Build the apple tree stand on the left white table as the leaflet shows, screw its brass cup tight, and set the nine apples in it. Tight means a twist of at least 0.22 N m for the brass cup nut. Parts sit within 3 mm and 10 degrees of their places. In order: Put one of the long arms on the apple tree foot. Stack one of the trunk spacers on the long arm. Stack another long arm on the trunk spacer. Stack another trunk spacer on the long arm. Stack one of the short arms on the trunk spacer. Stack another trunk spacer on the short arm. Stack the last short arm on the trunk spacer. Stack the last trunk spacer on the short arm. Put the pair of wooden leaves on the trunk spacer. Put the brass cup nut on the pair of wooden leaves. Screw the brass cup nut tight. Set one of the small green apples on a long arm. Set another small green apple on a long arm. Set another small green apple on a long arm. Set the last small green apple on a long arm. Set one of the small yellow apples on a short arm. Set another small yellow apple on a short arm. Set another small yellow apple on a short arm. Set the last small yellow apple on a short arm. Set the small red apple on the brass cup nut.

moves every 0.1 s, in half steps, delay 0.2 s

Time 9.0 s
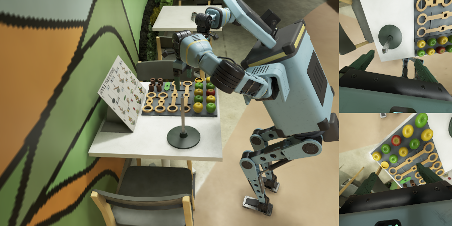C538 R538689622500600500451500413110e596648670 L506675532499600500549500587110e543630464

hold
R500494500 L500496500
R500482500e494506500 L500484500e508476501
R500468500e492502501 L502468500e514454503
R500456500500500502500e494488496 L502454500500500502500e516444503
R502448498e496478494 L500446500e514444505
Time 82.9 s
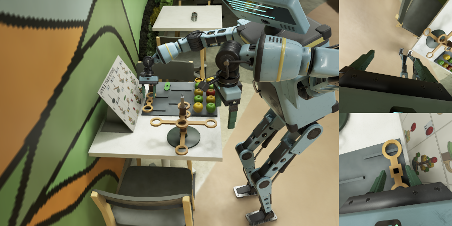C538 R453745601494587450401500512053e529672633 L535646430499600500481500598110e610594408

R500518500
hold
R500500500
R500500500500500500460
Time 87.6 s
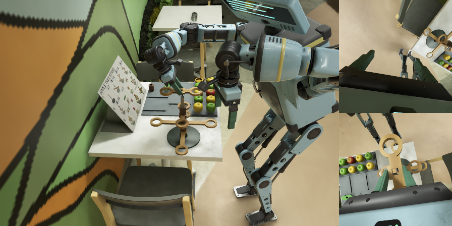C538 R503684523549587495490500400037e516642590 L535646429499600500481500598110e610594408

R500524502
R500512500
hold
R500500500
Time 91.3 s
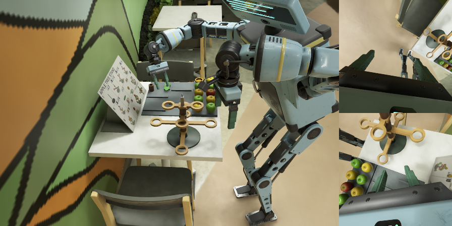C538 R476709578518580443405500469048e534655647 L535646430499600500481500598110e610594408

R456546606496558500500
R456544608496558500500
R458542610496558502500e537506531
R458544612496560502500e532504526
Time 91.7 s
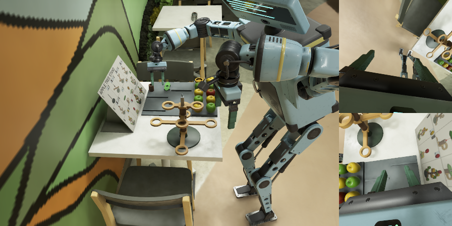C538 R467719602492578438401501513048e544659657 L535646430499600500481500598110e610594408

R458544612496560502500
R464548603496556504500
R471548589496550504500
R480544558498534502500
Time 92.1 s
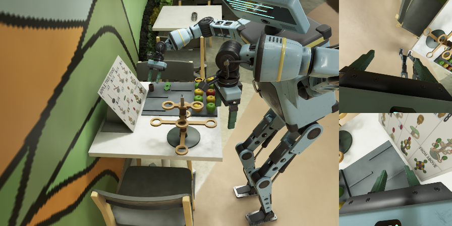C538 R458729626464576446417500556048e550661661 L535646430499600500481500598110e610594408

R490536527500520502500
R497522508
R498508502
R500502500500500500500
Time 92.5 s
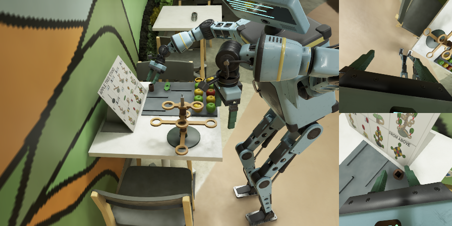C538 R454738638451574454432500573048e551665661 L535646430499600500481500598110e610594408

hold
hold
hold
R496518498
R494536498
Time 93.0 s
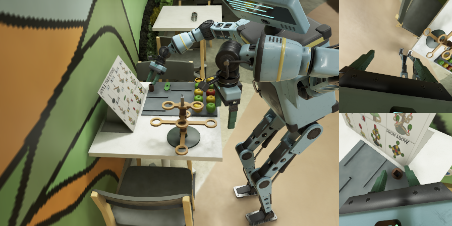C538 R454738638451574454432500573048e551665661 L535646430499600500481500598110e610594408

R496542496
R500534500
R502520500
hold
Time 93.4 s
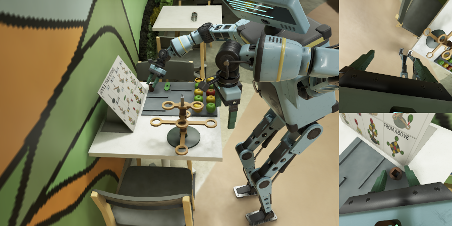C538 R453744637451574454432500573048e549669658 L535646430499600500481500598110e610594408

hold
R500500500500500500460
R500500500500500500460
R500500500500500500460
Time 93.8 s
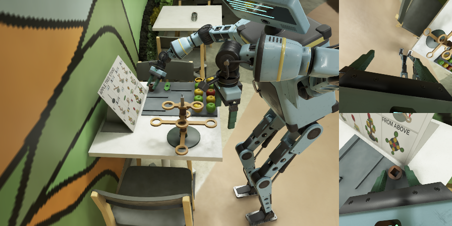C538 R453747637451574454432500573048e548670657 L535646430499600500481500598110e610594408

R500500500500500500467
hold
hold
R500480500
R502458496500498500500
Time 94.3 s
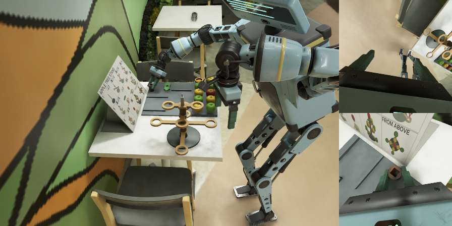C538 R453747637451574454432500573032e548670657 L535646430499600500481500598110e610594408

R508434477500488500500
R518422452500476500500
R529422430500468500500e509458517
R535430411500462500500e503466510
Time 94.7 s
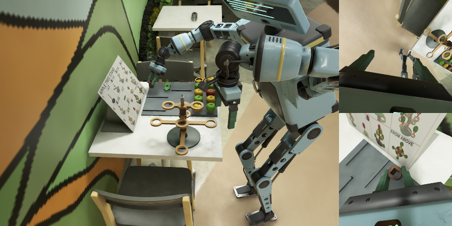C538 R455734632455574450426500567032e551663661 L535646430499600500481500598110e610594408

R539436403498458498500e498476502
R540438401498456498500
R540440401500456500500
R542442400500458500500
